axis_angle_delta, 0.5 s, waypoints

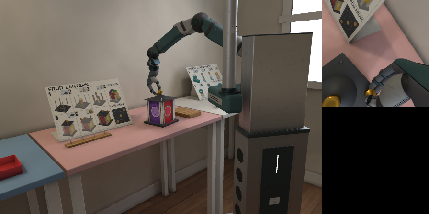R 461 404 175, -42 -44 -80, 55 58 -60, 14, tips 15 33 124, 21 60 125, 4 64 125. Base. Camera -990 574 437, 96 -12 -24, -14 -99 -4

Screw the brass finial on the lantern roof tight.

position: 0.4 -0.8 -0.1; rotation: 0.00 0.00 -1.00 61.0; gripper: 0.0; thumb: 0.1 0.4 -0.1; index: 0.0 -0.4 -0.1; middle: 0.0 -0.2 -0.1
base: 0.0 0.0 0.0
